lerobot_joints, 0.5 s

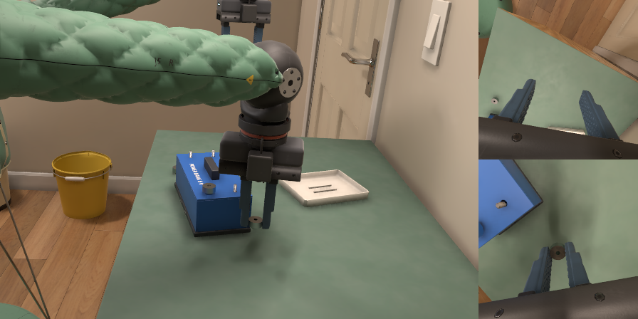R joints -39 117 39 107 109 -81 -47, 703 -481 63, 0 1 -100, 98 -19 0, 20. L joints 112 30 -89 101 -69 98 -7, 716 19 202, -1 0 -100, 98 20 -1, 60. Torso joints 455. Camera 598 -1126 416, 11 92 -38, 99 -9 7
{"right_j1.pos": -38.5, "right_j2.pos": 116.6, "right_j3.pos": 38.6, "right_j4.pos": 107.2, "right_j5.pos": 108.8, "right_j6.pos": -80.8, "right_j7.pos": -46.6, "right_grip.pos": 18, "left_j1.pos": 111.8, "left_j2.pos": 30.0, "left_j3.pos": -89.2, "left_j4.pos": 100.5, "left_j5.pos": -69.3, "left_j6.pos": 97.7, "left_j7.pos": -6.5, "left_grip.pos": 55, "t1.pos": 455.2}

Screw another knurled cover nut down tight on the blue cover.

{"right_j1.pos": -37.9, "right_j2.pos": 116.5, "right_j3.pos": 40.8, "right_j4.pos": 106.6, "right_j5.pos": 109.4, "right_j6.pos": -83.6, "right_j7.pos": -68.3, "right_grip.pos": 13, "left_j1.pos": 111.9, "left_j2.pos": 30.0, "left_j3.pos": -89.2, "left_j4.pos": 100.5, "left_j5.pos": -69.2, "left_j6.pos": 97.7, "left_j7.pos": -6.6, "left_grip.pos": 55, "t1.pos": 454.2}
